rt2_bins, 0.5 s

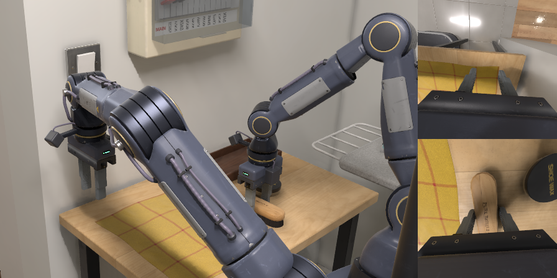R 413 -138 23, 0 0 -100, 7 -100 0, 49. L 588 202 119, 0 0 -100, 100 0 0, 45. Base. Camera -320 760 722, 65 -64 -42, -69 -72 4

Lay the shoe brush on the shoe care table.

0 128 128 128 128 128 128 172 128 128 128 128 128 128 150 128 128 128
